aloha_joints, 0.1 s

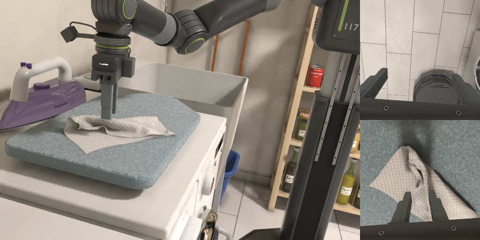R joints 35 48 62 41 -105 65, 556 -549 97, 0 0 -100, -97 -22 0, 29. L joints 47 11 66 13 -112 8, 641 234 81, 0 0 -100, 0 -100 0, 110. Torso joints 770. Camera 1178 -245 334, -92 -22 -33, -28 95 11
[0.819, 0.185, 1.153, 0.220, -1.950, 0.132, 1.00, 0.617, 0.829, 1.088, 0.719, -1.825, 1.139, 0.26, 0.770]

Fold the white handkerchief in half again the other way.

[0.819, 0.185, 1.152, 0.220, -1.950, 0.131, 1.00, 0.680, 0.827, 0.954, 0.669, -1.793, 0.932, 0.19, 0.770]
